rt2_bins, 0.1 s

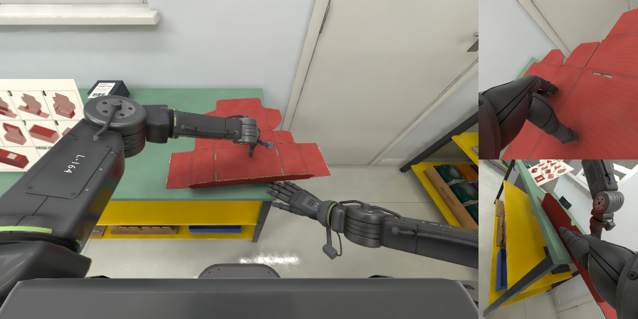R 313 -150 779, 17 19 -97, 65 71 25, 25, tips 47 87 63, 23 121 81, 3 129 86, -15 122 82, -33 103 71. L 570 -58 773, 2 0 -100, -96 29 -2, 81, tips 13 7 103, 18 -89 104, 3 -89 105, -11 -90 102, -24 -88 86. Base. Head 0 54. Camera 123 -1 1307, 58 0 -81, 0 -100 0

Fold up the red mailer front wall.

0 132 131 129 125 130 127 174 128 128 128 128 128 128 128 128 128 128 128 128 128 128 128 128 128 128 128 128 128 2 128 128 128 128 128 128 128 128 128 128 128 128 128 128 128 128 128 128 128 128
